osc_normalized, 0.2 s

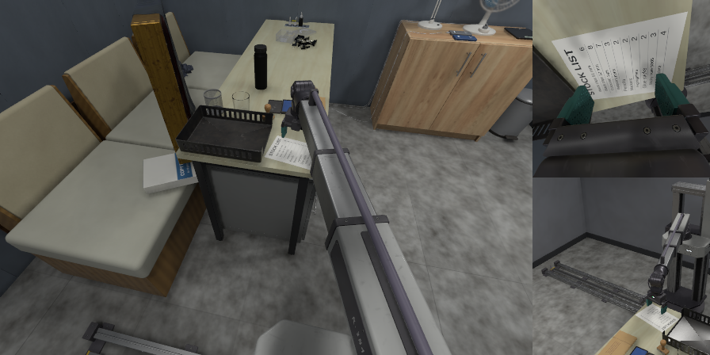R 792 229 829, 0 0 -100, -17 -99 0, 94. Camera 32 187 1422, 66 14 -74, 21 -98 0

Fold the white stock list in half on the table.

[0.000, 0.000, -0.124, 0.000, 0.000, 0.000, -1.00]
